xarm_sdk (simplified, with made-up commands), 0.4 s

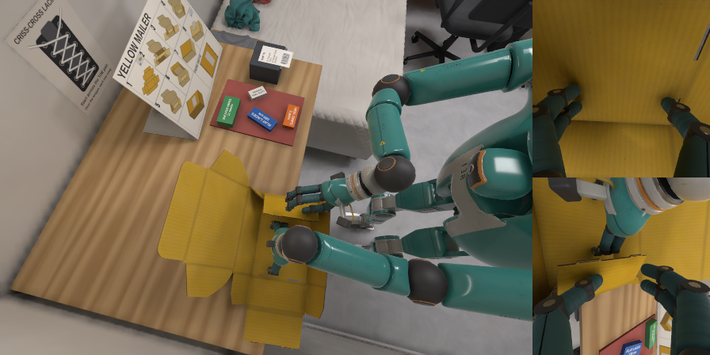R 559 55 143, 67 14 -73, 75 -7 66, 48, tips 0 -32 145, 12 33 146, -12 33 147. L 611 150 20, 14 -3 -99, 11 99 -2, 103, tips 0 61 146, 12 -59 146, -12 -59 146. Base. Camera 666 201 741, -3 -35 -94, -100 -4 5
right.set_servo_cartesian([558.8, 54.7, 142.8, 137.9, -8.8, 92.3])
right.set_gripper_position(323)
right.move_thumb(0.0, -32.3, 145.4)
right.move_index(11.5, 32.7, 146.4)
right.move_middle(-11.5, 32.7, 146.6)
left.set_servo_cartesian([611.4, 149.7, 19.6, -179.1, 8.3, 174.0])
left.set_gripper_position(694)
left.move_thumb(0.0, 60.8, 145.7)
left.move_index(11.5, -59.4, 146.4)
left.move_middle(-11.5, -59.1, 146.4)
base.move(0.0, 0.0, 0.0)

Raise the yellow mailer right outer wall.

right.set_servo_cartesian([550.1, -14.0, 156.2, 137.9, -8.9, 92.3])
right.set_gripper_position(342)
right.move_thumb(0.0, -34.3, 145.9)
right.move_index(11.5, 32.9, 146.4)
right.move_middle(-11.5, 33.0, 146.7)
left.set_servo_cartesian([609.9, 150.8, 5.2, -178.9, 7.8, 174.0])
left.set_gripper_position(592)
left.move_thumb(0.0, 57.6, 147.0)
left.move_index(11.5, -56.3, 148.4)
left.move_middle(-11.5, -59.2, 146.4)
